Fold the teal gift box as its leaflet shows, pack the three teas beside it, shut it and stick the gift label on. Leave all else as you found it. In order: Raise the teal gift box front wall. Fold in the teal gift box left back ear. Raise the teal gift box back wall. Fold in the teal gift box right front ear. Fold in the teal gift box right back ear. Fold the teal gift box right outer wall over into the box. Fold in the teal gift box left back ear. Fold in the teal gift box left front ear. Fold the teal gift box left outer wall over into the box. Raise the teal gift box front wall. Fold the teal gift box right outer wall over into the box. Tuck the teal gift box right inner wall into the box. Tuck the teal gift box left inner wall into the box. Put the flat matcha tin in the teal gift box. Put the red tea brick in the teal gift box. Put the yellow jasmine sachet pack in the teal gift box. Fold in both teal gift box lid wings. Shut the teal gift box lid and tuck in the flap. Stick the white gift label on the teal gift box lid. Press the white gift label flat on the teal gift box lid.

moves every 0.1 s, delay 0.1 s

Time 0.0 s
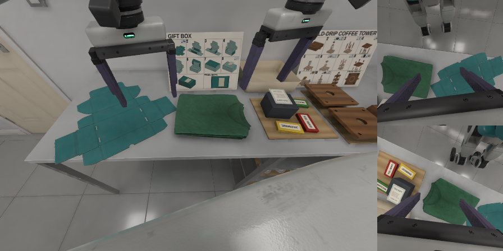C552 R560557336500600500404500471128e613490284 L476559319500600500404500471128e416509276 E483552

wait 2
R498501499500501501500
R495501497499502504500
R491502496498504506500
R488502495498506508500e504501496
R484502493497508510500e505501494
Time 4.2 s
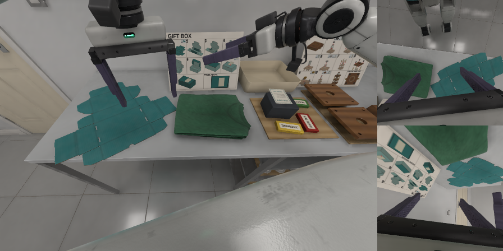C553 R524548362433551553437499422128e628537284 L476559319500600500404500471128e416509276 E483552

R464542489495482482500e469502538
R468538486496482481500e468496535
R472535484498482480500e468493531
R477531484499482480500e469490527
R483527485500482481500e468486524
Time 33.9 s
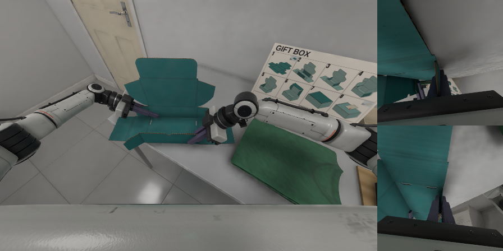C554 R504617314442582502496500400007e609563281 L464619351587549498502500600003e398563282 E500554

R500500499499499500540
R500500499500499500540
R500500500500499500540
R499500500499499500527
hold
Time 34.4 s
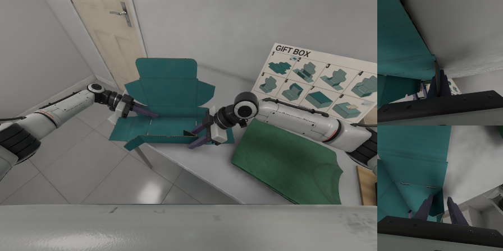C554 R504617314442582502496500400047e609563281 L464619351587549498502500600003e398563282 E500554

R500501501500500500500
hold
hold
R501500500
R509500501
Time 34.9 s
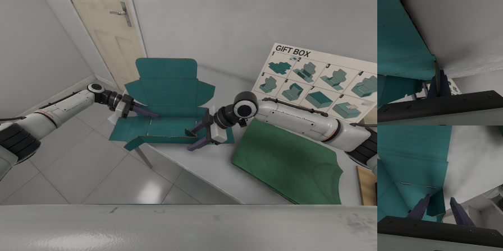C554 R504617314442582501496499400066e609563281 L464619351587549498502500600003e398563282 E500554

R519500502
R531500503
R537500505
R525500504
hold
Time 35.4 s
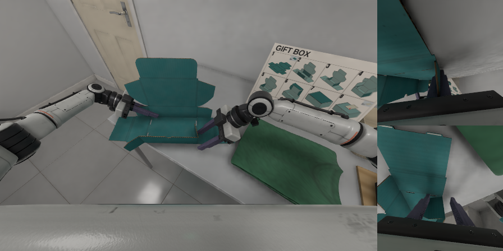C554 R517617315442582502496499400066e618560274 L464619351587550498502500600003e398563282 E500554

R500501500
hold
hold
hold
R517500516500500500494
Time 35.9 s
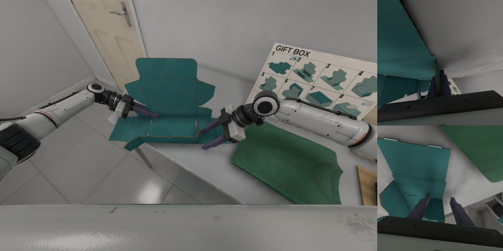C554 R519617315442582501496499400066e619560273 L464619351587550498502500600003e398563282 E500554

R534499532500500499488
R539499540
R533500542500500499482
R521501547
R510501553500500499494e474499528
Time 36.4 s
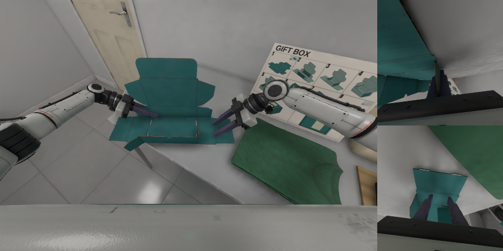C554 R534617331443582501497499400048e619558274 L464619351587550498502500600003e398563282 E500554

R504501556e467496533
R498502554501501498494
R480504537
R465504518
R471503502501501500500
